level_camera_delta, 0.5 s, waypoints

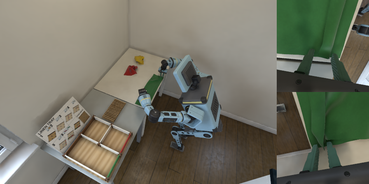R 362 1363 1427, 0 100 0, -91 0 41, 20. L 117 1365 955, 16 99 -7, 89 -17 -41, 40. Base. Camera 2191, 3 77 64, 100 -4 0

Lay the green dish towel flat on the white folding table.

R500499499500500500485 L511503494500500500500 B500500500
